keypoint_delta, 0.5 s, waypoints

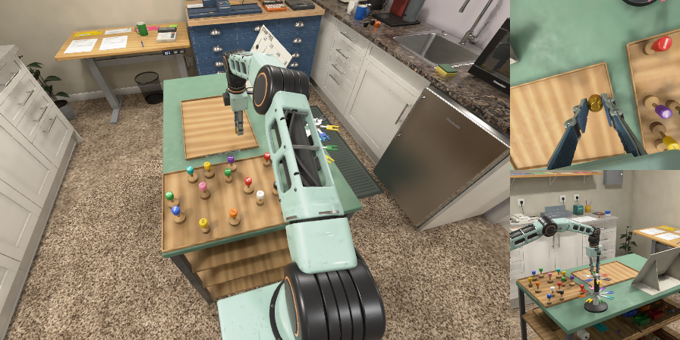R -67 608 743, -1 100 6, 26 6 -96, 30. Base. Head -15 50. Camera 704, 0 77 64, 100 0 0

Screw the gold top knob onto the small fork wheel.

R585388453483502473513499515 B500500500 E500500
